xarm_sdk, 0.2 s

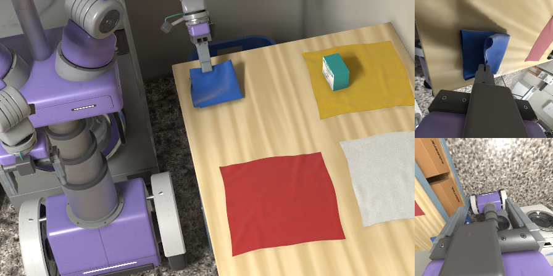R 485 3 1109, 0 0 -100, 0 -100 0, 94. L 45 431 931, 57 2 -82, 82 3 57, 2. Camera 1455 299 2232, -66 5 -75, 18 98 -10
right.set_servo_cartesian([485.0, 3.1, 1108.6, -180.0, 0.0, 0.0])
right.set_gripper_position(850)
left.set_servo_cartesian([45.0, 431.1, 931.2, 145.1, 0.1, 92.1])
left.set_gripper_position(22)

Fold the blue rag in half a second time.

right.set_servo_cartesian([484.6, 3.3, 1109.1, -180.0, 0.0, 0.0])
left.set_servo_cartesian([32.9, 429.9, 920.8, 142.0, 0.0, 92.1])
left.set_gripper_position(0)
